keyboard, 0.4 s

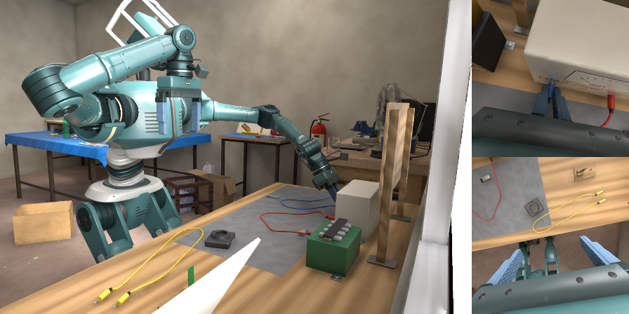R -135 71 819, 0 100 0, -52 0 -85, 110. L 351 330 1044, 48 82 -29, -53 1 -85, 11. Base. Camera 375, 0 17 99, 100 -2 0

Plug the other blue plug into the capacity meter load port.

L> d2 s1 i1 j1 x11
